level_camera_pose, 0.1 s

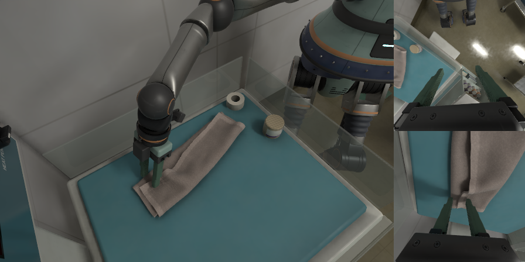R -153 537 247, -24 94 -24, 74 2 -67, 32. L 426 269 296, 0 100 0, 98 0 -21, 80. Camera 573, -5 81 58, 100 7 0
R462634312476594476574502433032 L607567324500600500598500479080

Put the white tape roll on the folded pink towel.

R462631312476594476574502433032
